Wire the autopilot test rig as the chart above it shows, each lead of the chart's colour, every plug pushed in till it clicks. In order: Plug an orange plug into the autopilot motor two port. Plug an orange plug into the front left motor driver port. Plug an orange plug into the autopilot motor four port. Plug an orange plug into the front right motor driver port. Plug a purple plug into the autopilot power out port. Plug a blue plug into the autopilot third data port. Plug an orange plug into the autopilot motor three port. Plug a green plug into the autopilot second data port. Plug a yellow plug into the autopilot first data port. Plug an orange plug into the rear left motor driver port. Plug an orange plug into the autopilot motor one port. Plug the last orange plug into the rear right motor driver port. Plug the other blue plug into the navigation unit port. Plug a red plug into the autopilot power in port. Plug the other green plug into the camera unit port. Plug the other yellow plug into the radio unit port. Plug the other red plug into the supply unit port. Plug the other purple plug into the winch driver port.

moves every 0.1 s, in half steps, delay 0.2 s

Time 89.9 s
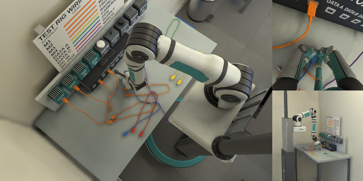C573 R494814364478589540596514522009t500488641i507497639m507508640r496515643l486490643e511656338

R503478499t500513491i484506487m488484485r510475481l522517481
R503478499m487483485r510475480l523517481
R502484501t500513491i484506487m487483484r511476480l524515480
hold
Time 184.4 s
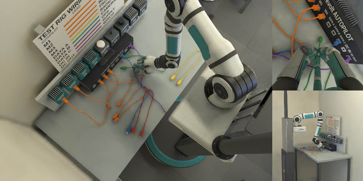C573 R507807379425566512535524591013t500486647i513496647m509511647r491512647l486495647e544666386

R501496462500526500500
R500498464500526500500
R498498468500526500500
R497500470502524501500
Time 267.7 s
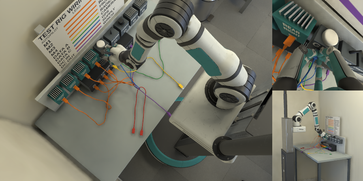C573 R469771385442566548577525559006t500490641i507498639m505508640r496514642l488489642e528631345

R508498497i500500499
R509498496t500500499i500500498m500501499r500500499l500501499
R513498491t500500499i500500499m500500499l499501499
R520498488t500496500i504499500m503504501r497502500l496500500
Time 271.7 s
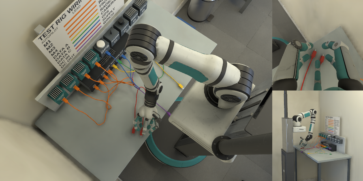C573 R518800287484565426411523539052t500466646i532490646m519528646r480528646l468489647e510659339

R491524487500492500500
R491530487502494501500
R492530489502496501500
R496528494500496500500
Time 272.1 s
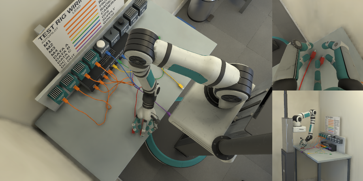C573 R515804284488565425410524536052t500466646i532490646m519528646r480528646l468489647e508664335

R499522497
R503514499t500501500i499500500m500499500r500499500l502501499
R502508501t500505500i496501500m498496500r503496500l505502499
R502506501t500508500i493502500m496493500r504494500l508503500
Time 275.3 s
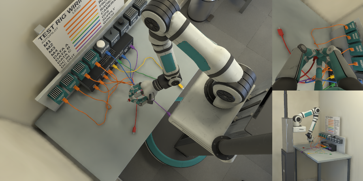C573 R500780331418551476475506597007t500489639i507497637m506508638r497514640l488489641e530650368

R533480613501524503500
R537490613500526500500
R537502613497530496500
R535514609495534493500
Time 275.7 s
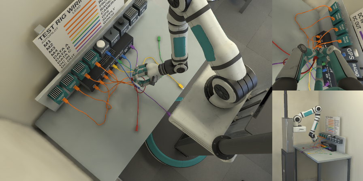C573 R506775357413549493494505600007t500489639i507497637m506508638r497514640l488489641e551645382

R523532601490542493500
R508548591485548495500
R492562574482552496500
R482568558484554496500
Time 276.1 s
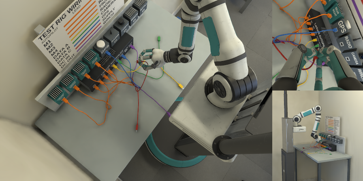C573 R512780381416553514523511597007t500489639i507497637m506508638r497514640l488489641e558648387

R478572545486552497500
R474570534489550499500
R470562525493544501500
R465550521495536502500
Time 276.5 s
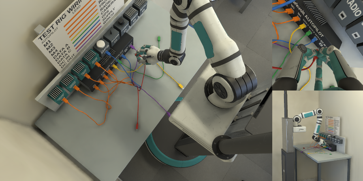C573 R508795395427557538558522579007t500489639i507497637m506508638r497514640l488489641e543661384

R466530519497522501500
R470514514498510499500
R484502510500504500500t500511493i486505490m489485488r509478484l522516483
hold
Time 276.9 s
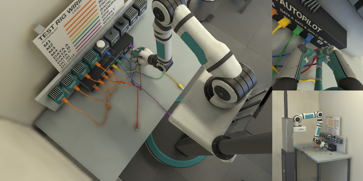C573 R501805401436558551573525563007t500489639i507497637m506508638r497514640l488489641e532668378

R500498500
R501500498500500500500t500512493m488484487l522517482
Ri485506489r509478483
Rm488484486
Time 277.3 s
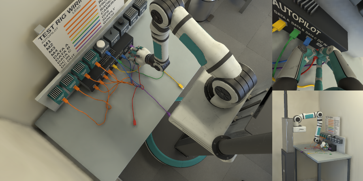C573 R500805401437558551574525562007t500489640i506497637m506508639r497514641l488489642e532668377

Rt500513492r510477483l523517481
R500498500i484506488m487483485
R496498503497502496500r510476482
R493498505t500513491l524517480
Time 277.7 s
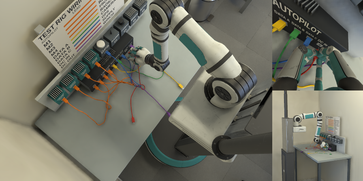C573 R500805401437558551574525562007t500490641i506498638m506508640r497514642l489489642e532668377

R492498507498502499500t500514491i483506487m487482484r511476481
R495498506
R495498506
R492498507r511475480
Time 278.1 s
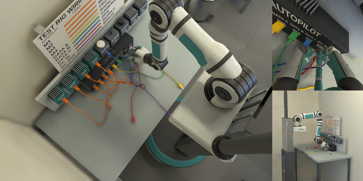C573 R498805402439560551575525561007t500490641i506498639m506508640r497514642l489489643e531666376

R489498508t500514490m486481483l525517479
R488498510500500500500
Ri483506486
hold
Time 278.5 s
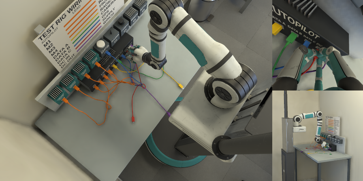C573 R496805403439561551576525561006t500490641i506498639m506508640r497514642l489489643e531666376

hold
R487498512499500497500
R481496515496500494500
R480494517496498496500
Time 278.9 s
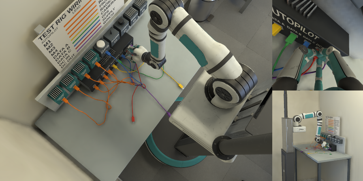C573 R496805404440561551576524560006t500490641i506498639m506508640r497514642l489489643e531665375

R480496517496498498500
R484496514498500499500
hold
hold
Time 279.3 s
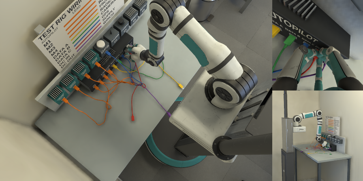C573 R495805405442566548577523560006t500490641i506498639m506508640r497514642l489489643e531662375

R485498512
R488498510t500509494i489504492m492488491r507484489l517510489
R496498503t500502499i498501499m498498499r501497499l503502499
R503498499t500499500i501500500m500501500r500501500l499500500
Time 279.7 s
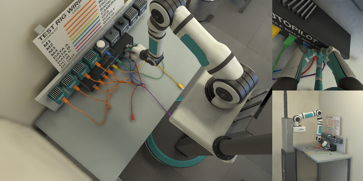C573 R495805405443566548577523560007t500490641i506498639m506508640r497514642l489489643e531662375

R505498498
R509500496t500500499i500500499m500500499r500499499l500500499
R513500493t500499500i502499500m501501500r499500500l499501500
R514498489t500491502i511497504m506507503r493504501l492501501
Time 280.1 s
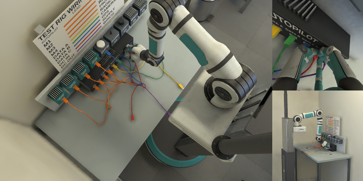C573 R495805404442565549577523560012t500487642i508497640m507510641r496517644l486488644e531662375

R518496487t500486503i516495505m509512504r489509502l488499502
R521494484t500492503i511497505m505507504r490504503l493503502
R527492482t500493502i510497504m505507503r489506503l493502502
R532488480t500494501i508497502m504506501r489506502l494502501
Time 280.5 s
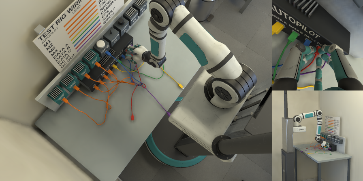C573 R499804401442565549577523560032t500476645i520493644m514519645r488522645l477488645e531662375

R542480483502502496500t500494501i507498502m504505501r490507502
R550474498503508490500t500497501i504499501m502503501r499501501l497500501
R558470527503518481500t500496501i505499501m503504501r502501500l495500501
R564466555502528474500t500496500i505498500r503500499l495499500
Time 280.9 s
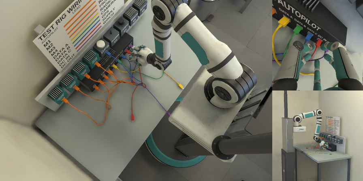C573 R507801399446567551579520558047t500470647i528491646m517524646r477527648l472490646e534658376

R564466573496540476500m502503500r501501499
R567472572496546487500i502499500
R567488554504548506500l499500500
R567502540511548519500
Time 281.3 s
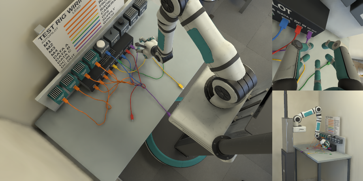C573 R522794413471574561594508535051t500466647i532489647m520527647r480527647l468489647e540646375

R563508540508550515500
R556510544504550509500
R544512538504542509500
R534514530506532510500
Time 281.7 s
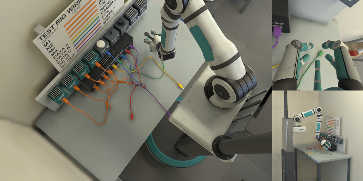C573 R536796423488569572598517499051t500466647i532489647m520527647r480527647l467489647e542651379

R522518527505520507500
R512518520503510504500
R504510509502504501500
hold
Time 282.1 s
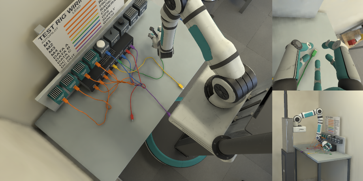C573 R542799429497566575596523484051t500466647i532489647m520527647r480527647l467489647e543656383

hold
hold
hold
hold
R501500498
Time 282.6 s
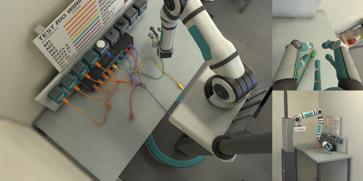C573 R541800429497565576596523483051t500466647i532489647m520527647r480527647l467489647e543657383

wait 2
R504506504500502500500
R507516513500506500500
R509524518500508500500
R509530518500508500500
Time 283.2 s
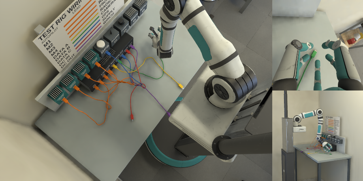C573 R542802430499565576596523481051t500466647i532489647m520527647r480527647l467489647e542659383

R509530513
R506526510500504500500
R503520504
R500516500t500502500i498501500m499498500r501499500l502500500
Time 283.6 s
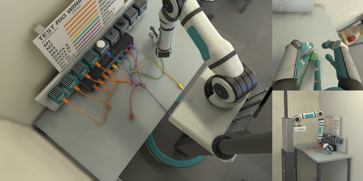C573 R544808434503566575595523477051t500466647i532489647m520527647r480527647l467489647e543666386

R503510499t500505500i495502500m497495500r503496500l505502500
R503506499t500508500i492503500m495493500r505493500l507503500
R503506499t500510500i490503500m493491500r506491500l509504500
R502506501t500510500i490503500m495494500r506491500l510504500
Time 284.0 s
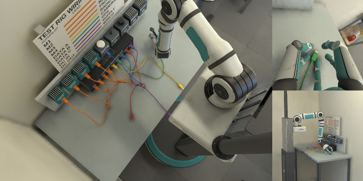C573 R543811434503566575595523477043t500471647i528491647m518524647r483524646l472490646e542668386

R502504501t500507497i490503495m494492495r505492496l508504496
R503502499t500513492i481506488m488484488r511484488l518507489
Rt500518487i474509480m483477480r516476479l526511480
R501500498t500516489i478507483m486480483r513476481l524512481
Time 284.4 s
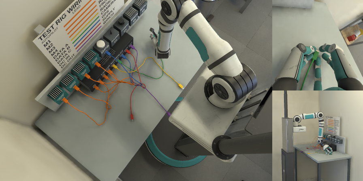C573 R544812434503566575595523477020t500482644i515495643m510513643r491517644l482491644e542669386

Rt500508495i488504492m491488490r507481487l517513487
hold
Rt500509494i487505490m489485487r508479484l520515484
R502496501
R502490501
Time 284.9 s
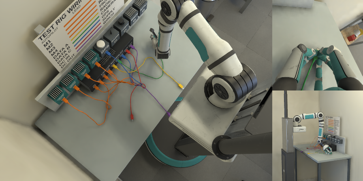C573 R543813434503566575595523477008t500489639i507497637m506508639r496514641l488489641e542670386

R501482498r508480485
R499472497502498501500i487505490
R497466496502496501500
R489456490500488500500
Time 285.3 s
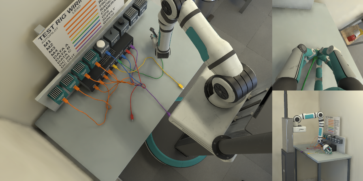C573 R543810434503566575595523477007t500489639i506497637m506508639r497514641l488489641e542666386

R476448481500478500500
R462442470502468501500
R451442460502458501500
R441436453502452501500
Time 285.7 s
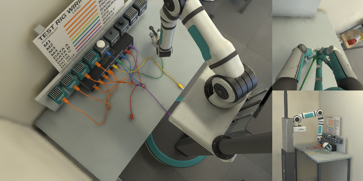C573 R539800431493565576597523489007t500489639i506497637m506508639r497514641l488489641e543656383

R435432447503450504500
R430432447504448504500
R429434451504448504500
R432440457504452504500
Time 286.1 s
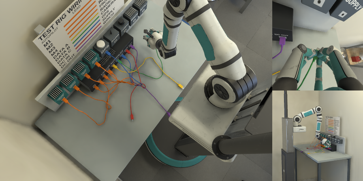C573 R524786420466563570594524524007t500489639i506497637m506508639r497514641l488489641e545643377

R436450468504454504500
R438464489504464504500
R444474510503476504500
R455486518501486503500
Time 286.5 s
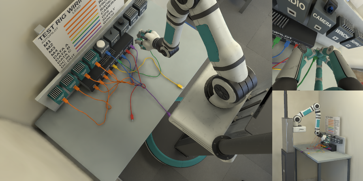C573 R509774411443560556579524556007t500489639i506497637m506508639r497514641l488489641e548634372

R469492518
R486496511
hold
hold
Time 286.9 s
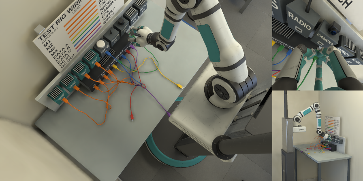C573 R499771415437558551574525562007t500489639i506497637m506508639r497514641l488489641e547634371

hold
hold
R496502504496502503500
R491502509495502502500
R491500509496500500500
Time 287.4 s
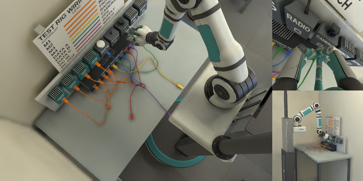C573 R499771415437559551574526562007t500489639i506497637m506508639r497514641l488489641e547634372

R495498506497500501500
R495498506
R493498505
R492498507
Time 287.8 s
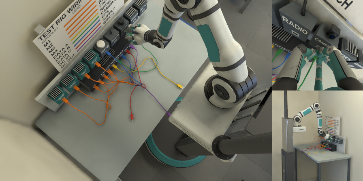C573 R497772417437559550574528561007t500489639i506497637m506508639r497514641l488489641e547634372

R491498509
R492498507
hold
hold
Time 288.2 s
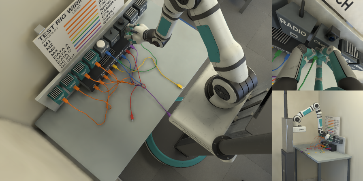C573 R495772418437560550574528561007t500489639i506498637m506508639r497514641l488489641e547634372

R488496510499500497500
R481494515496500494500
R479494516496500494500
R480496517497500496500
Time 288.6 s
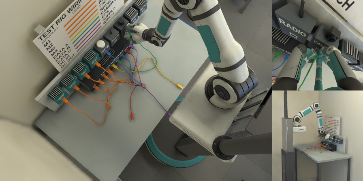C573 R495772418439562549575527560007t500489639i506498637m506508639r497514641l488489641e547633371

R485498512
hold
hold
Ri489504491
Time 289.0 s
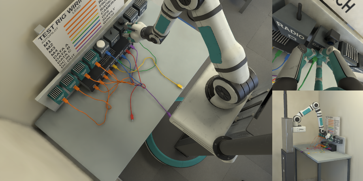C573 R494771419440564548576527560007t500489639i505498636m505508639r497514641l488489641e547632370

R499500502500500500500
Rm489485487l519516484
Ri489504491m488485487r507479485l518516484
R496500503t500508494i490504491
Rm487485487r506479485
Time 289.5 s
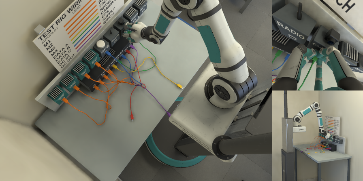C573 R494771419440564548576527560007t500489639i505498637m506508639r497514641l489489641e547632370

Rt500506495i492504492m488486488r505480486l516515486
R496500504t500501499i499502498m491492494r501486492l509513492
R488500510t500495502i507499503m496498500r496493498l501510498
R481500515t500489505i515497507m500505504r490500502l493507502
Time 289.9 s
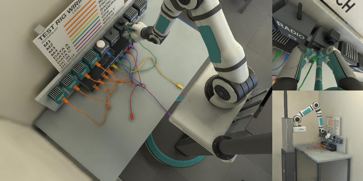C573 R494771419440564548576526560008t500488639i505498636m505508639r496514641l488489641e547632370

R481500515t500487506i519496509m503508505r489503504l490505504
R484502514t500491504r491501502l493504503
Rt500501500i509498505m496494496r501490495l508507496
Rt500510495i497502497m488482485r511478485l522511485
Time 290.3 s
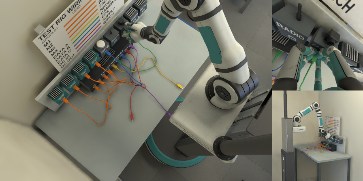C573 R494771419440564548576527560021t500483641i505498635m507515644r488519644l480491645e547633370

Rt500515492i491503493m485477480r516474480l528512479
Ri493503495m489482484
R485500512i496502498m490483485r511479484l521515483
R485498512500500500500i498501500
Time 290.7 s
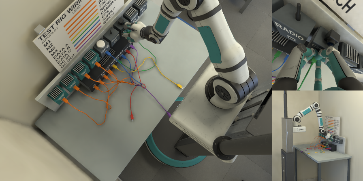C573 R493772420440564548576527560008t500489639i499500631m504509640r494514641l487488641e547633370

R482498513i497501500
R481498515r511479485
hold
Rm491484485
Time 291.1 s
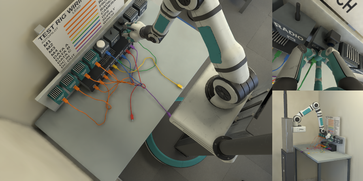C573 R493772420441565547576526559008t500489639i499500631m504509640r494514641l487489641e547633370

Rr511479484
hold
R485498512t500505497i498500500m493489491r507485490l514509490
R495500506502500501500t500501499i499500500m498497498r502496498l504502498
R502500501t500499500i501500500m499500500r499500500l500499500
R504500497t500499500i501500500m500501500l499500500
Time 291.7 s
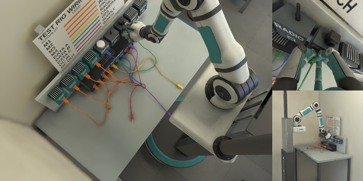C573 R493772420441565547576526560009t500489639i499501631m505509640r494515641l487489641e547633370

R507500495500498500500t500499500i501499500r499500500l499500500
R511496492501496498500t500499500i502499501m500501500r499500500
R517494488l499500500
R518492487501498498500r499500499
